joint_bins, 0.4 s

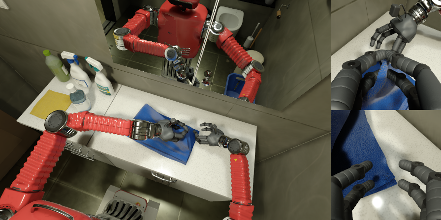R joints 79 58 -60 76 -64 65 -143, 670 -313 58, 37 70 -61, 88 -47 0, 40, tips 18 -28 146, 18 28 147, -18 28 147, -18 -28 146. L joints 106 7 -82 90 -112 50 -53, 583 -223 186, 46 -69 -56, -83 -56 0, 0, tips 18 4 147, 18 -6 148, -18 -9 148, -18 7 148. Torso joints 314. Camera 257 -206 922, 48 11 -87, 32 -95 5

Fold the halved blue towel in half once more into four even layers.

128 128 128 128 128 128 128 121 128 119 128 128 136 128 128 136 128 128 120 128 128 128 128 128 128 128 128 0 128 128 128 128 128 128 128 128 128 128 128 128 128
